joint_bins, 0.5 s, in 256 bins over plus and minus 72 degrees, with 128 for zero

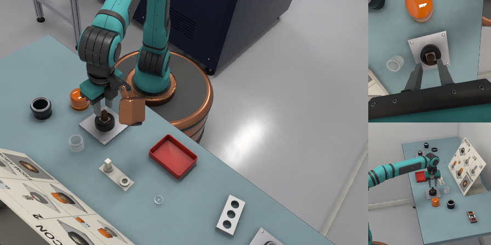R joints -36 1 97 0 81 -65, 557 355 89, 0 0 -100, -98 -18 0, 33. Camera 876 900 854, -49 -38 -78, -74 65 15

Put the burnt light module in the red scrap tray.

128 128 132 128 124 128 59
